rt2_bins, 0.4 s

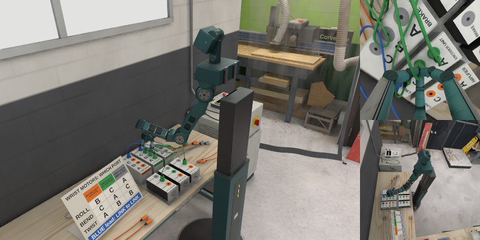R 465 106 160, 0 0 -100, -25 97 0, 4, tips 0 -12 152, 8 5 151, -8 5 151. Base. Camera -713 1184 1252, 56 -67 -48, -78 -63 -2

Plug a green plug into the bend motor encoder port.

0 128 128 126 128 128 128 255 128 127 128 128 128 129 128 128 128 128 128 128
